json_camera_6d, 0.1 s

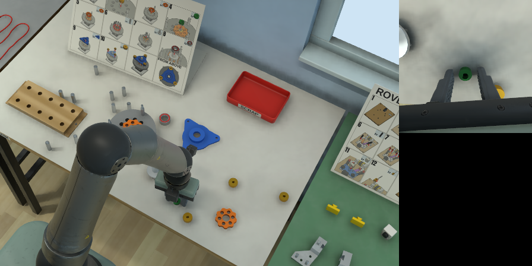R -63 186 1598, -3 52 85, 94 31 -15, 36. Base. Camera 2303, 3 -52 -86
{"arm": {"position": [-0.063, 0.186, 1.598], "rotation": [0.347, -0.796, 0.496, 0.937, 0.314, -0.152], "gripper": 0.036}, "base": [0.000, 0.000, 0.000]}

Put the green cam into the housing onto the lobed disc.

{"arm": {"position": [-0.063, 0.188, 1.601], "rotation": [0.343, -0.798, 0.496, 0.939, 0.310, -0.150], "gripper": 0.036}, "base": [0.000, 0.000, 0.000]}
